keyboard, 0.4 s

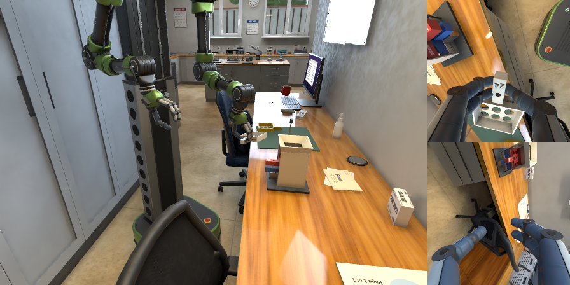R -165 308 873, 65 66 -38, 59 -75 -29, 42, tips 0 -30 145, 12 29 147, -12 29 147. L 145 470 1072, 32 95 -5, -76 28 59, 13, tips 0 16 144, 12 -14 146, -12 -15 147. Base. Camera 600, -1 41 91, 100 1 0

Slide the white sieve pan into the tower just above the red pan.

L> a17 r5 s49 i3 e27 l2 x13 thumb 0 1 1 middle 0 1 -1
